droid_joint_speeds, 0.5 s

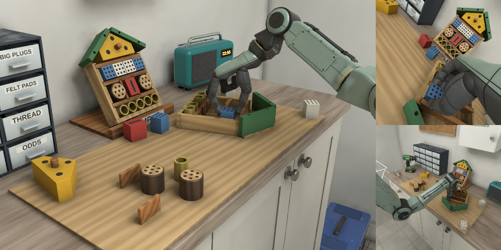R joints 14 16 99 24 -85 -32, 641 -38 77, -1 5 -100, 92 39 1, 32, tips 20 29 148, 31 81 149, 8 81 149, -13 52 67. Torso joints 776. Base. Camera 61 805 469, 60 -69 -40, -76 -65 0

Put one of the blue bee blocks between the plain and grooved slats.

[0.00, 0.00, -0.01, 0.00, 0.01, 0.00, 0.73, -0.004, -0.046, 0.012, 0.003, 0.023, 0.006, 0.002, 0.020, 0.007, 0.000, 0.000, 0.000, 0.000, 0.000, 0.000, 0.000]
